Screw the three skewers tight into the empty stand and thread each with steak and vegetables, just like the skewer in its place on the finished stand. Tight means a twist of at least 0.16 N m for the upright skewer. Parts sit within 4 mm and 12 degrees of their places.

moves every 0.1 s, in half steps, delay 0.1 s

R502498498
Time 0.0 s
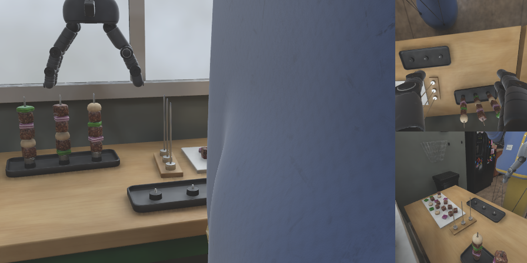C515 R446532475499600500401499486152t500408677i515590678m485590678e554436484

B500500506
B500500520
B500500537
B500500551
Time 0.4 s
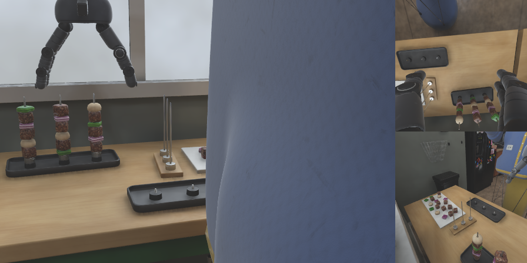C515 R439532468499600500402499480152t500408677i515590678m485590678e546436484

B500500558
R497498496 B500500558
B500500552
B500500538
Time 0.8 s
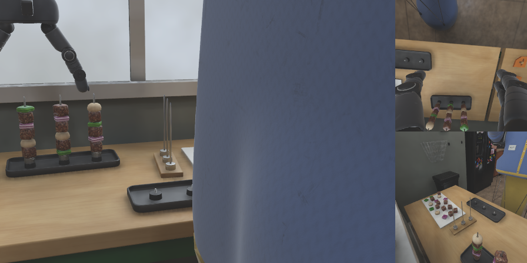C515 R417532444500600500407500462152t500408677i515590678m485590678e521436479

B500500520
hold
hold
hold
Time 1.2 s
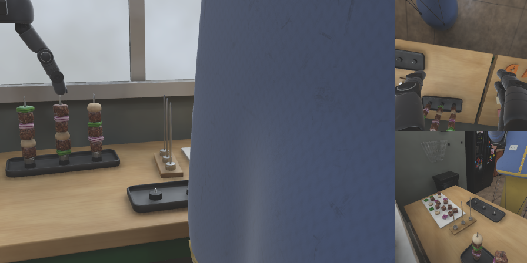C515 R415532441499600500408500460152t500408677i515590678m485590678e517436478

hold
hold
hold
hold
hold
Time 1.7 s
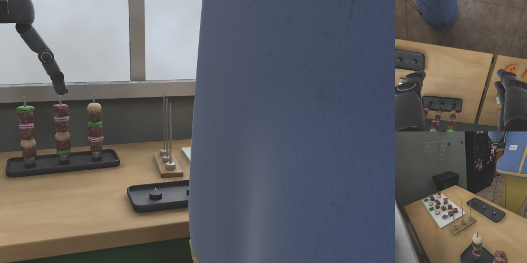C515 R415532441499600500408499460152t500408677i515590678m485590678e517436478

Re498500502
Re497498505
R502500498e497496505
Re497496505
Re497496505
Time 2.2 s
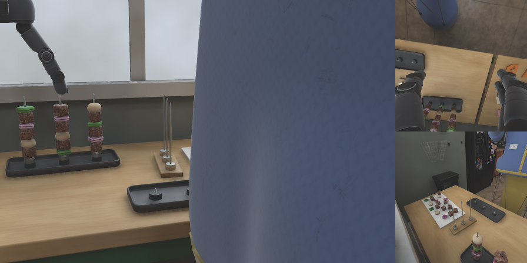C515 R415532441500600500408500460152t500408677i515590678m485590678e516434479

Re497494507
Re495494507
Re495492507
Re495492507
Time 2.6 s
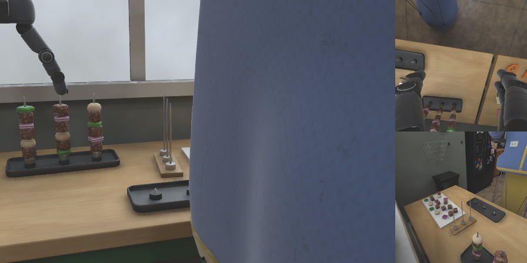C515 R415532441500600500408500460152t500408677i515590678m485590678e516432480

Re495490507
Re495490507
Re495488507
Re495488507
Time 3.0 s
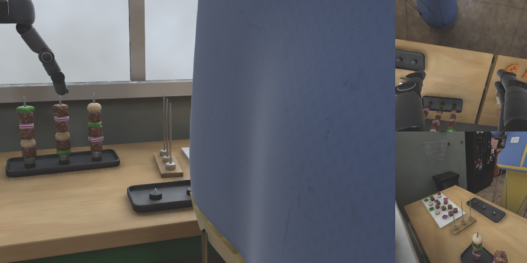C515 R415532441500600500408500460152t500408677i515590678m485590678e515429481

Re495488507
Re495488507
Re495486505
Re495488505
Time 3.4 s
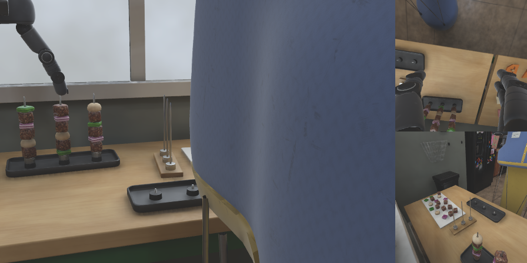C515 R415532441500600500408500460152t500408677i515590678m485590678e513425482

Re495490505
Re495488505
Re495488505
Re495488505
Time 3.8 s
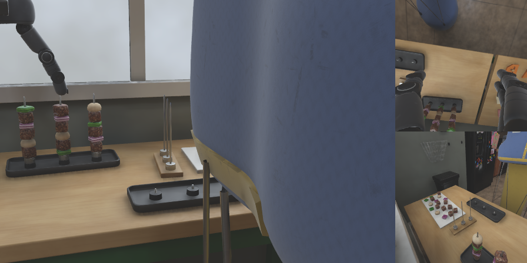C515 R415532441500600500408500460152t500408677i515590678m485590678e512422483

Re494486503
Re494486503
Re494488503
Re494486503
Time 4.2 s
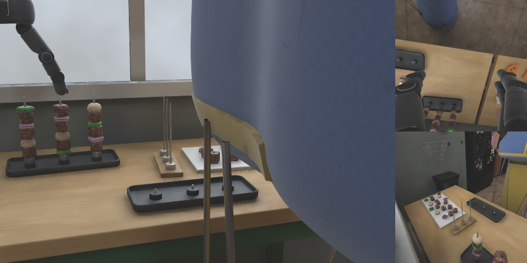C515 R415532441500600500408500460152t500408677i515590678m485590678e511418484

Re494486503
Re494488501
Re496486501
Re496490503
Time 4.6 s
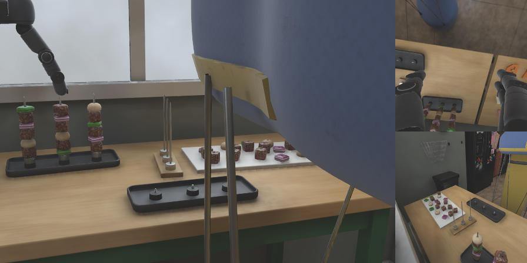C515 R415532441500600500408500460152t500408677i515590678m485590678e510415484

Re496490503
Re496486501
Re496486499
Re496490501
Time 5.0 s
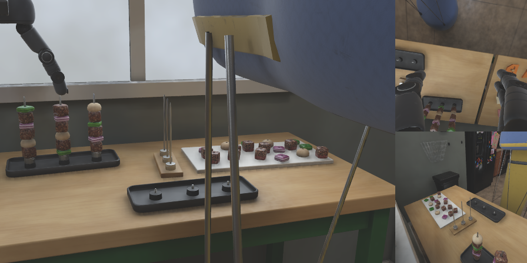C515 R415532441500600500408500460152t500408677i515590678m485590678e509411484

Re498492500
Re498494500
R502496498e498496500
Re500494502
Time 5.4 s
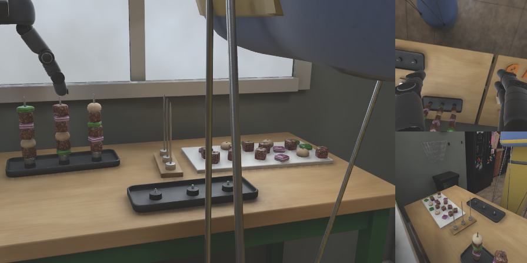C515 R415532442500600500408500460152t500408677i515590678m485590678e508409483

hold
Re498498498
hold
hold
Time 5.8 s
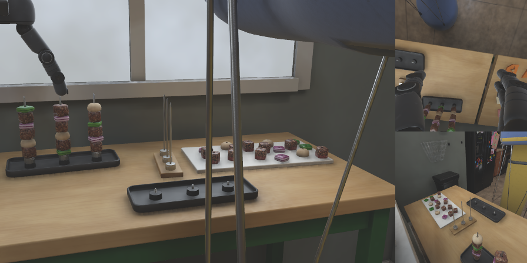C515 R415532442499600500408500460152t500408677i515590678m485590678e508408483

hold
hold
hold
R511502506505496503500t500501500i500499500m500499500
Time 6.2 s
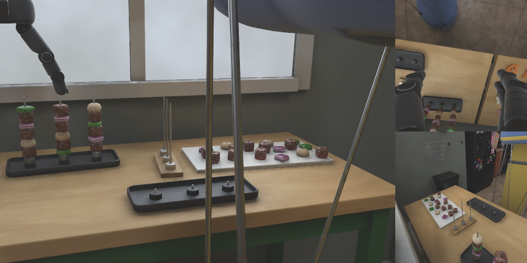C515 R415532442499600500408500460152t500408677i515590678m485590678e508408483

R524508518511492506500t500504501i500497501m500497501
R543514533518486509500t500515505i500489504m500489504
R558522548523480512500t500506500i500494500m500494500
R570530558528476517500t500508499i500491499m500491499e552482541
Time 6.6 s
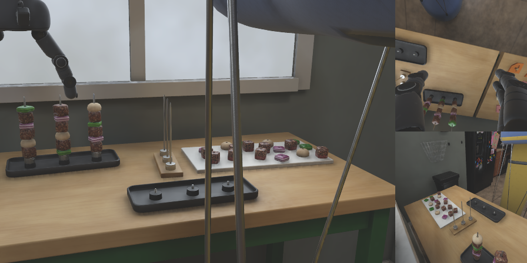C515 R423536449492599512413499451141t500418680i515583681m485583681e514406489

R579536565532472520500t500504497i500494498m500494498e564480547
R586538567533470524500t500506498i500492498m500492498e575490553
R588538569531470527500t500506499i500490499m500490499
R589540571529470527500t500507499i500490499m500490499
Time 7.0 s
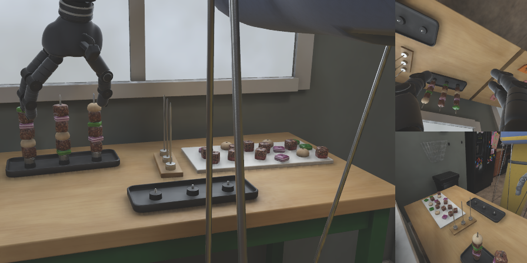C515 R440544465471590531426499433125t500424677i515573678m485573678e530404500

R582538570528472527500t500507500i500488500m500488500e618528565
R568532558521476525500t500507500i500488500m500488500e608524557
R555526543516482519500t500507500i500488500m500488500e604524544
R545522534514484518500t500508500i500495500m500495500e612542544
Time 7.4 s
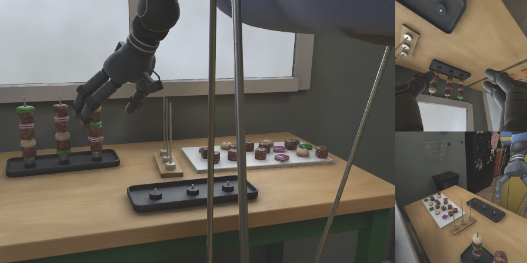C515 R455551479450578538439500420103t500433677i515559678m485559678e552408511

R541522533512484518500t500508500i500491500m500491500e630556543
R541522533510484519500t500508500i500495500m500495500e635560536
R539518533510484519500t500509500i500495500m500495500
R536518532510486519500t500509500i500495500m500495500e613562517
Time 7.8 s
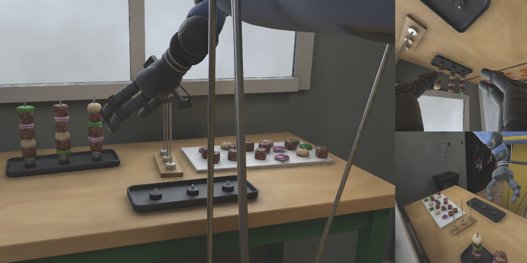C515 R464556486437568538448500414086t500443677i515552678m485552678e576419519

R533516533510484519500t500509500i500493500m500493500e625578513
R542524539510482522500t500511500i500489500m500489500e633592504
R545524546511480526500t500510500i500495500m500495500e627590494
R552526551511478528500t500506500i500494500m500494500e610574490
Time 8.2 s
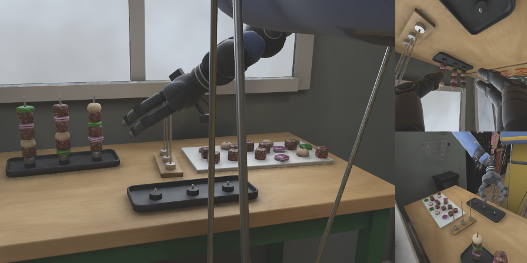C515 R473561495424556534459500409065t500455677i515543678m485543678e603435520

R560530560513476534500t500511500i500495500m500495500e595568484
R570536568514472540500t500507500i500493500m500493500e598576478
R579540573512468543500t500512500i500488500m500488500
R581542574510468543500t500512500i500488500m500488500
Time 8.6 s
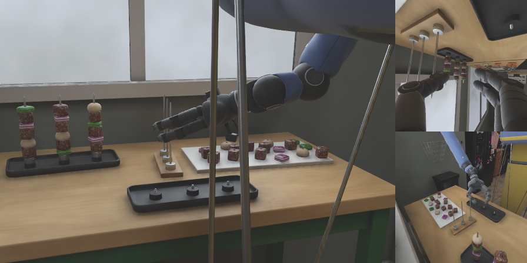C515 R488568509408532521478499403049t500465677i515536678m485536678e623449516

R571536566510472541500t500512500i500488500m500488500e563602458
R559530556506476533500t500505500i500488500m500488500e562608450
R534524540504482524500t500505500i500495500m500495500e544596453
R504520524503490516500t500504500i500495500m500495500e519578462
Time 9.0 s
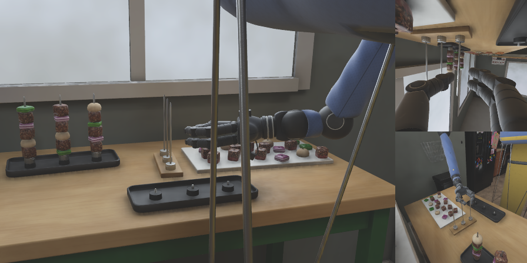C515 R500574521400508504496500400025t500475677i515522678m485522678e635468507

R486512511t500507498i500496499m500496499e505556475
R483504505t500502500i500498500m500498500e503532485
R486500503500500500500t500506498i500496499m500496499e506520489
R494498499t500499501i500500501m500500501e508516490
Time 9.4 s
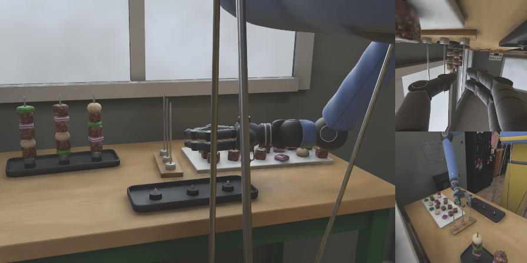C515 R497576523400505502498500400017t500480676i515520678m485520678e637476503

R498496498e511512492
Re512514490
R497496496
hold
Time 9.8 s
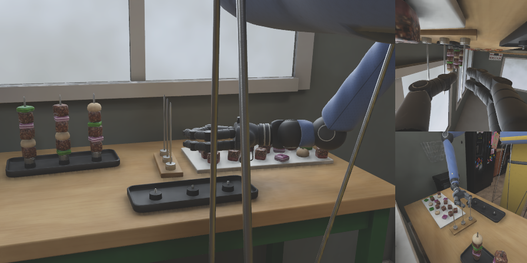C515 R497576523400505502498500400018t500480677i515520679m485520679e639477502

hold
hold
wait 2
R499496496
R497494494
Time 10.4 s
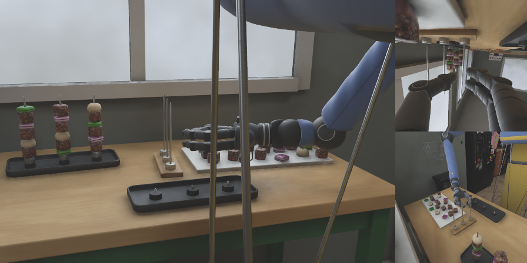C515 R497576523400505502498500400018t500479677i515520679m485520679e639477502

hold
hold
hold
R487498494
R476498492e497520493
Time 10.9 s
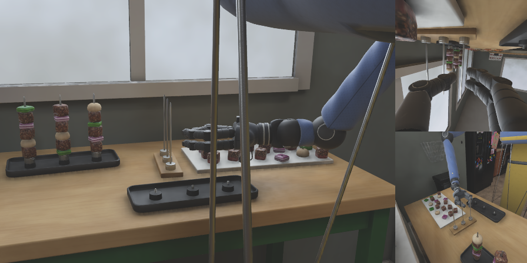C515 R497576523400505503497500400018t500479677i515520679m485520679e638477502

R466498492e498526488
R464500493
R464498494
R469498498
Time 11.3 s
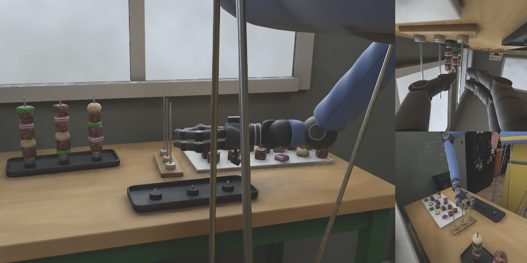C515 R489576522400505502498500400018t500479677i515520679m485520679e636481501

R478498500
R486496499
R493496497
hold
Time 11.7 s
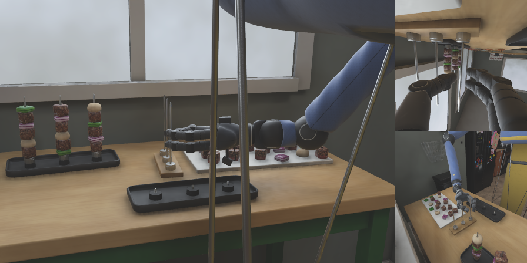C515 R485576522400505502498500400018t500479677i515520679m485520679e634481501

Rt500504500i500495500m500495500
Rt500505500i500494500m500494500
Rt500505500i500494499m500494499
Rt500505500i500493499m500493499
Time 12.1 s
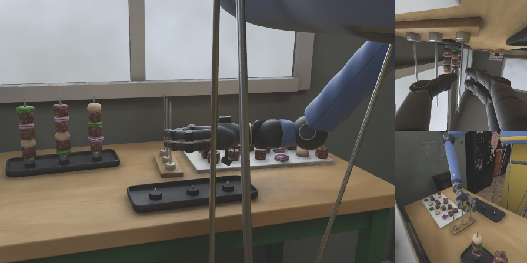C515 R485576522400505502498500400010t500483677i515516679m485516679e634481501

Rt500505500i500494500m500494500
Rt500505500i500495500m500495500
Rt500501500i500495500m500495500
R498496498t500503498i500498498m500498498
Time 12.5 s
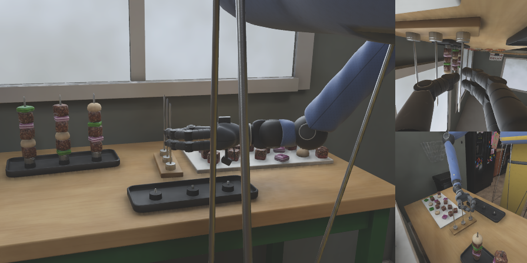C515 R485576522400505502498500400001t500487677i515511679m485511679e634481501

R498494498t500506497i500496498m500496498
R499492496t500509496i500495497m500496497
R499492496
R500492498t500508497m500495498
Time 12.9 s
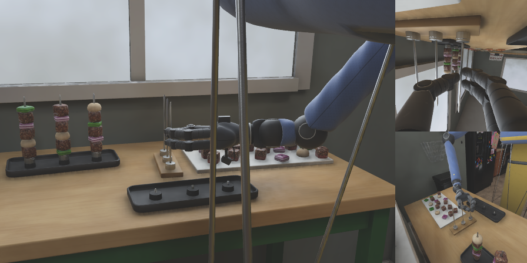C515 R485575522400505503497500400000t500487676i515510678m485510678e634481501

hold
R498494498
hold
hold
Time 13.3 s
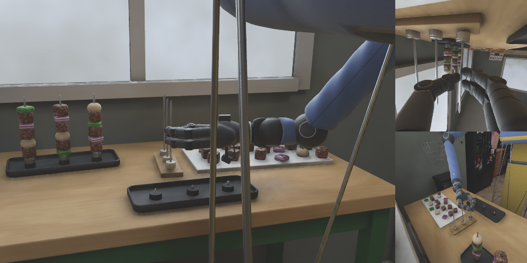C515 R485575522400505502498500400000t500488676i515510678m485510678e634480502

hold
R500486498
R499476494
R497472484
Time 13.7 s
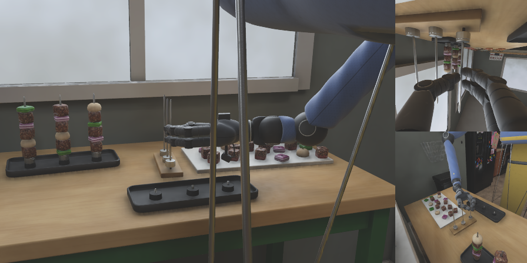C515 R485572522400505503497500400000t500488676i515510678m485510678e635479502

R496474468
R492480447
R490486423e524516485
R487488407e521520484
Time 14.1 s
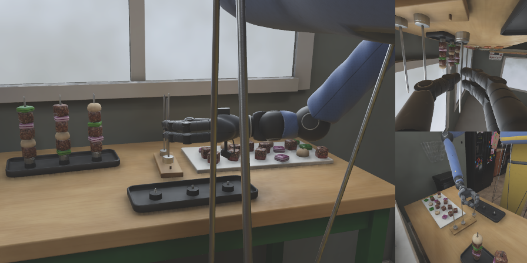C515 R483569511400505503497500400000t500488676i515510678m485510678e639478501

R486486403e508514490
R484490405e499514492
R485494407e496518491
R484492414e495518493
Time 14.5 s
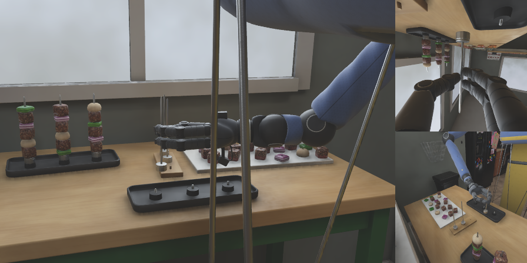C515 R480567488400505503497500400000t500488676i515510678m485510678e640481499

R486494423e493518493
R491504443e496520491
R495514464e507526482
R499516482e514526479
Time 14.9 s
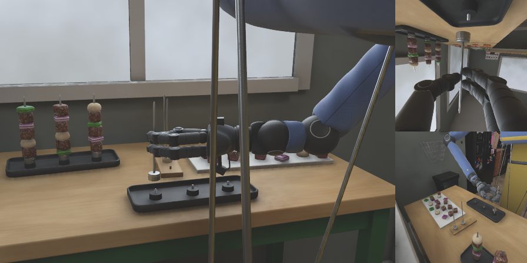C515 R478569478400505503497500400000t500488676i515510678m485510678e639486497

R501512494e515520483
R502508498e508510490
R499506496e503504495
R499502496
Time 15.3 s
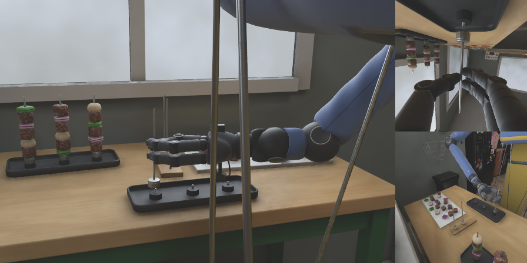C515 R478571478400505502498500400000t500488676i515510678m485510678e641489494

R499500496500500498500
hold
hold
hold
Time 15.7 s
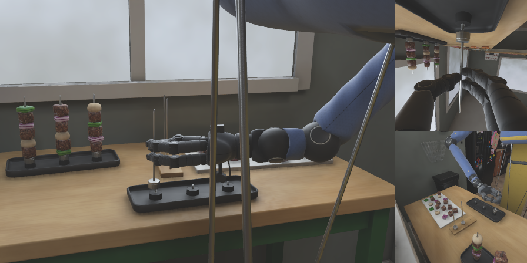C515 R478571477400506502498500400000t500488676i515510678m485510678e641489494

R502498500
R504500501
R504498499
R502498498
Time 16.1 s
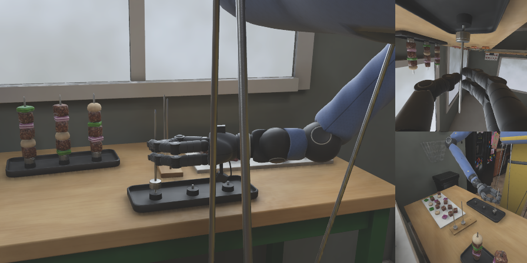C515 R479571478400506502497500400000t500488676i515510678m485510678e641489494

R502500498
R500502498
R499502496
R497502496
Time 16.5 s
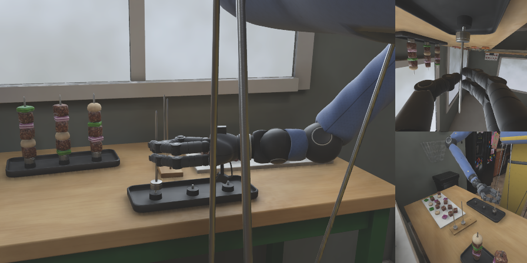C515 R480572478400506502498500400000t500488676i515510678m485510678e641489494

R497502496
R499502496
R499502496
R500500498
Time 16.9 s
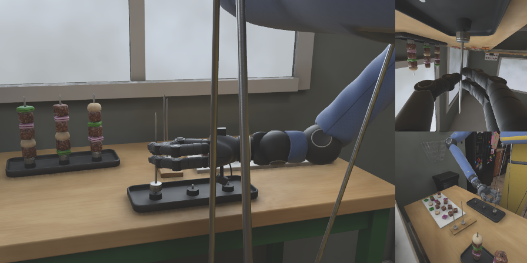C515 R479573478400506502498500400000t500488676i515510678m485510678e641490494

hold
hold
R499498496
hold
hold
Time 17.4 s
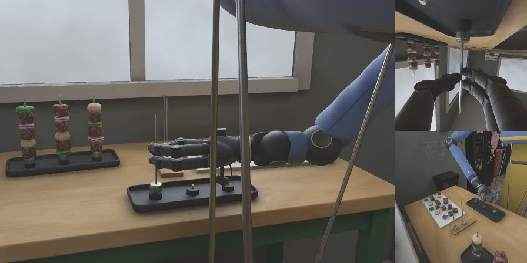C515 R480573478400506502498500400000t500488676i515510678m485510678e641490494

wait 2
R500500498
hold
R499500496t500506497i500493497m500494497
R501500496
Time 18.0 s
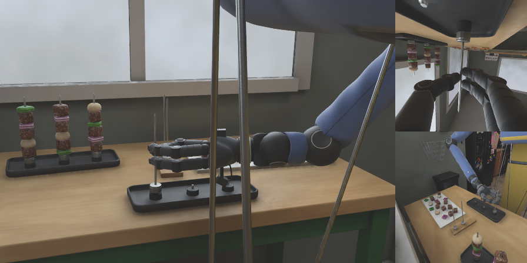C515 R479573478400506502498500400000t500487677i515510678m485510678e641491494

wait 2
R501500496t500506498i500496499m500497499
Rt500502500i500499500m500499500
Rt500499500i500501500m500501500
Rt500498500i500502500m500502500
Rt500497499i500504499m500504499
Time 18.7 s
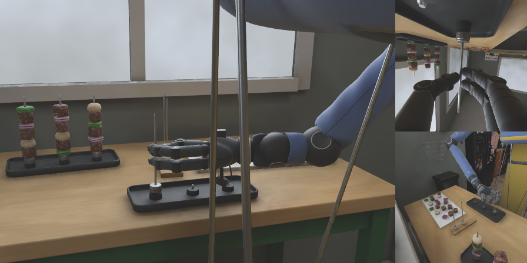C515 R479574478400506502497500400002t500485677i515510678m485510678e641491493

Rt500496499i500505500m500505500
Rt500488499i500513500m500513500
Rt500488500i500514501m500514501
hold
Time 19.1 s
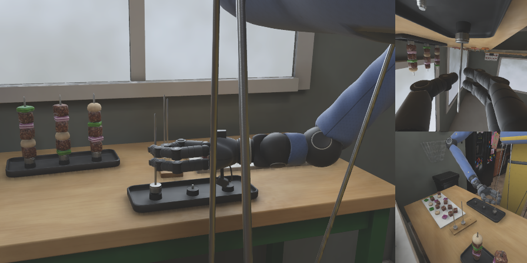C515 R480574477400506502498500400018t500477676i515519678m485518677e641491493

hold
hold
Ri500501500m500501500
R498496498502500498500
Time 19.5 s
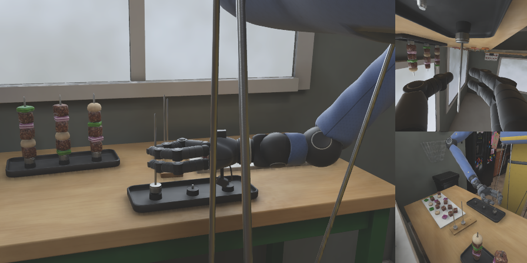C515 R480574477400506502498500400033t500471677i515527678m485527678e641491493

R498496498502492487500
R498494500500482478500
R497498505503470471500e501420547
R497504505504460469500
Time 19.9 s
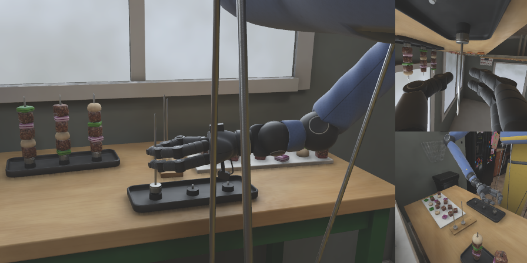C515 R479574478402519491510501400033t500471677i515527678m485527678e641480500

R499504504506454468500
R497502507509450470500
R495504507511450470500e433420545
R495506507513452469500e426430538
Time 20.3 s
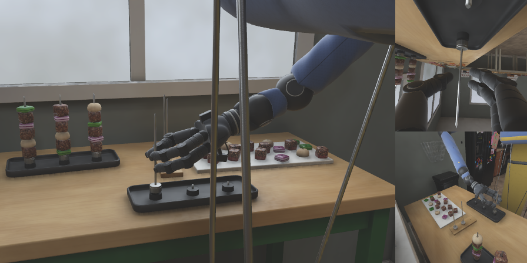C515 R479576478417540461543501409034t500471677i515527678m485527678e630462511

R496506503515452471500e413436535
R496506503518450474500e400440529
R494504503520450476500e393440524
R492504501522452476500e379442519
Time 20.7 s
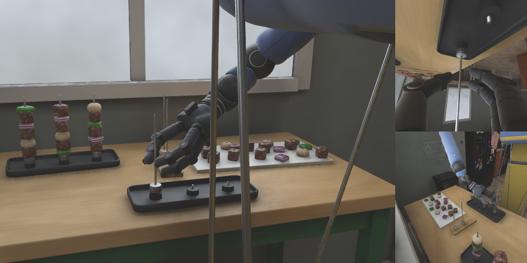C515 R480579479443558442571501430034t500471677i515527678m485527678e611449517

R492504500524452477500e378446511
R492504500527450481500e371448504
R493508497528446485500e367458496
R491510498530440486500e365474487
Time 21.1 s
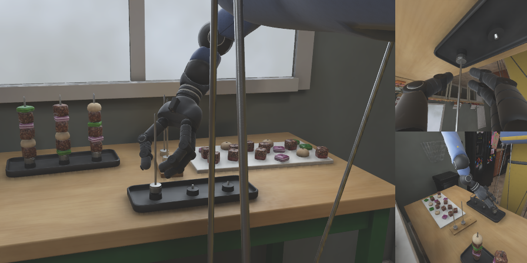C515 R479582479473575440592501460034t500471677i515527678m485527678e586439518

R491514498529426491500e357496474
R489516496526414495500e350510461
R488518492524410498500e357522452
R490518490520408500500e370528447
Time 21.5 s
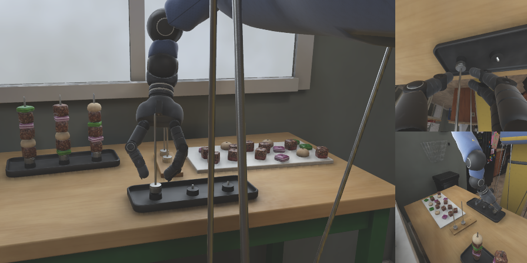C515 R479586479508586450598502519034t500471677i515527678m485527678e559441511

R494520489519404505500e372504447
R496522489518402507500e380484447
R496516491513402506500e397488448
R496512491509404504500t500502500i500497500m500498500e403486449
